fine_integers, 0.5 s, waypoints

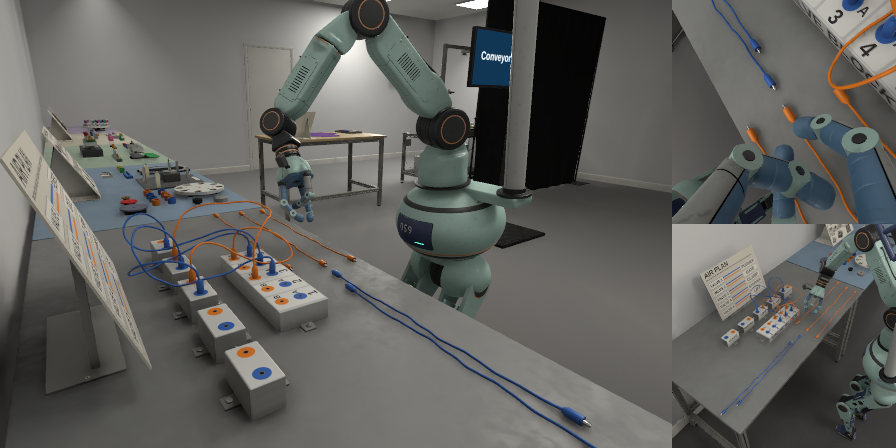R 443 19 121, 1 60 -80, 33 -76 -56, 27, tips 0 28 102, 16 9 146, -15 9 146. Base. Camera 904 837 390, -53 -80 -30, -83 55 1
44281,1860,12108,-24700,-4105,-1535,2671,0,2842,10227,1552,881,14609,-1538,896,14635,0,0,0

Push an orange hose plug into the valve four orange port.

42854,2717,4939,-24150,-909,193,2653,0,2820,10231,1541,883,14613,-1516,872,14559,-1,1,0
